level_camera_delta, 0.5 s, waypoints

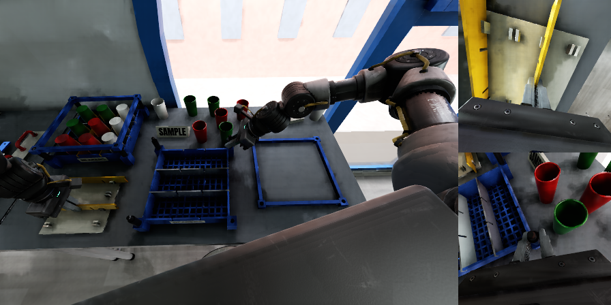R 1 517 419, -64 76 15, 22 -1 98, 19. L -501 568 187, 0 100 0, 3 0 -100, 3. Base. Head -17 54. Camera 1450, 0 81 58, 100 0 0

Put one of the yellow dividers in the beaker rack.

R500504500499500500515 L530450520501487500497 B500500500
